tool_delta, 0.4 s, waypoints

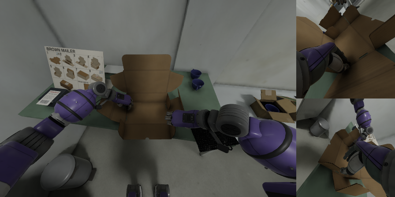R 128 429 207, 0 91 41, -99 -6 13, 32, tips 15 23 125, 21 70 125, 4 70 126, -12 70 121. L -135 529 356, 1 99 15, -100 1 -6, 0, tips 16 -41 122, 21 -53 125, 4 -54 124, -12 -54 120. Base. Head 0 51. Camera 1370, 0 77 63, 100 0 0

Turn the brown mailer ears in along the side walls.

R498497512496496500495t500504500i500498500m500496499r500498500 L501502505499501499500t510469482i499522488m500506498r501505498
